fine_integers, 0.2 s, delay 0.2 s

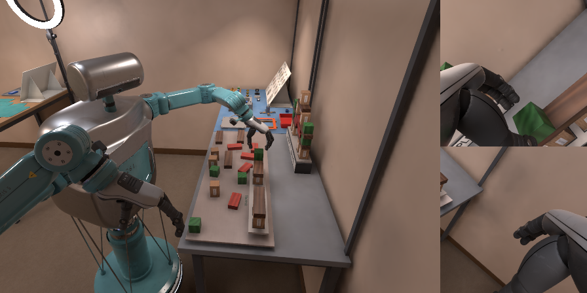R 454 -372 332, 0 0 -100, 98 20 0, 96, tips 15 -12 123, 21 106 124, 4 106 125. L 587 267 172, 0 -1 -100, -99 -14 0, 52, tips 15 -13 124, 22 -80 125, 4 -81 125. Base. Camera 699 -674 729, -25 82 -51, 96 28 -3
45355,-37171,33216,19864,24286,33,9600,1504,-1194,12310,2121,10563,12425,406,10616,12530,58727,26715,17202,23665,-20608,80,5220,1468,-1323,12433,2152,-8033,12529,383,-8055,12509,0,0,0

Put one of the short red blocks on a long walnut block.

45339,-37131,33251,19861,24283,33,9600,1501,-1190,12311,2123,10560,12426,403,10614,12531,54639,31698,17793,19837,-24383,-57,5438,1477,-1181,12428,2148,-8121,12528,387,-8131,12502,0,8,1
